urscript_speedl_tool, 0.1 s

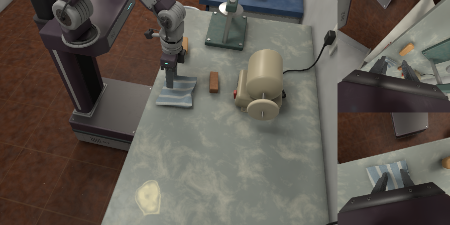R 8 730 683, 1 100 0, 24 0 97, 43. L -22 606 927, 17 84 -52, 95 0 31, 56. Camera 772, 0 81 59, 100 0 0

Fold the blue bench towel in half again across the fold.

speedl(in_tool([0.040, 0.022, 0.056, 0.00, 0.00, 0.00]), a=5) # right
rq_move(155) # right
speedl(in_tool([0.000, 0.000, 0.000, 0.00, 0.00, 0.00]), a=5) # left
rq_move(126) # left
